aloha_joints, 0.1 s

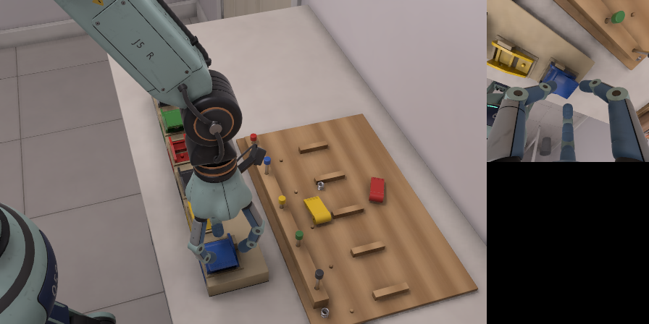R joints 9 12 128 -11 31 82, 357 -90 88, 3 -12 -99, 13 -98 12, 42, tips 0 -28 147, 25 14 146, -26 15 147. Torso joints 280. Base. Camera 273 -580 794, 16 67 -73, 97 -23 0
[0.164, 0.205, 2.229, -0.185, 0.538, 1.437, 0.30, 0.000, -0.028, 0.147, 0.025, 0.014, 0.146, -0.026, 0.015, 0.147, 0.280, 0.000, 0.000, 0.000]

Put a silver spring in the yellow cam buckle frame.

[0.206, 0.225, 2.165, -0.132, 0.572, 1.219, 0.18, 0.000, -0.021, 0.146, 0.019, 0.011, 0.146, -0.019, 0.011, 0.146, 0.280, 0.000, 0.000, 0.000]
